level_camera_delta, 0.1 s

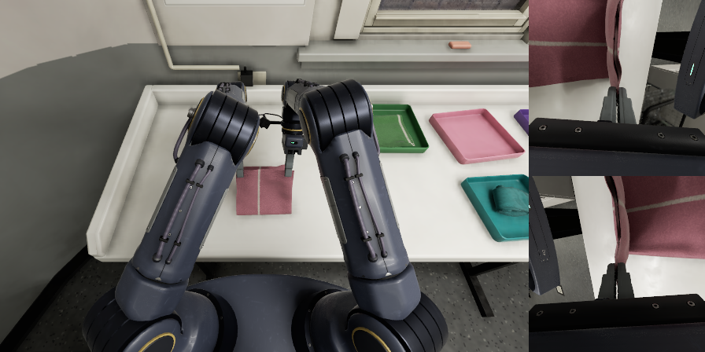R 71 616 426, -7 84 -54, 0 54 84, 2. L -73 618 424, 6 84 -54, 0 -54 -84, 2. Base. Head 0 56. Camera 748, 0 83 56, 100 0 0

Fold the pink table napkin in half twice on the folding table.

R499515516497500500499 L499517515497499500498 B500500500 E500500
